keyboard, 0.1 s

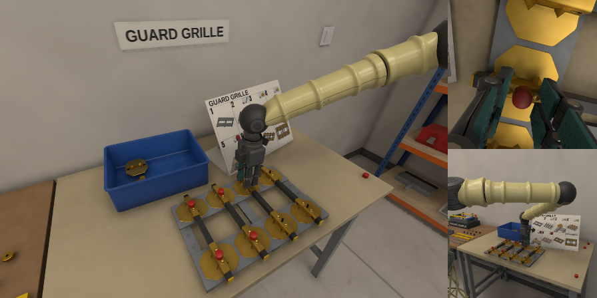R 90 499 519, 0 100 0, 45 0 -89, 32. Base. Camera 555, 1 58 81, 100 -1 0

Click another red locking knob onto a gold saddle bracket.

> d1 r5 w1
